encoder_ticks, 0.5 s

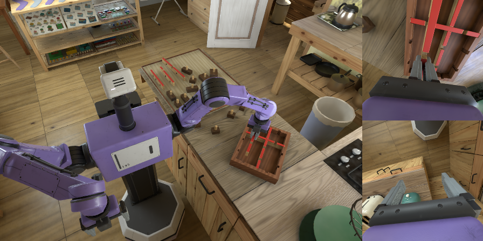R joints 170 31 41 106 4 -107 77, 393 -160 337, 0 0 -100, 0 100 0, 94. L joints 155 7 -74 118 44 -60 -128, 207 587 141, 0 0 -100, 80 60 0, 11. Torso joints 761. Base. Camera 686 -51 1067, -60 28 -75, 43 91 0
3979,2403,2520,3253,2092,834,2927,94,3816,2123,1211,3395,2553,1362,594,11,761,0,0,2048

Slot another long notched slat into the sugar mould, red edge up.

3980,2405,2519,3254,2092,834,2927,94,3804,2173,1242,3416,2546,1455,545,0,761,0,0,2048
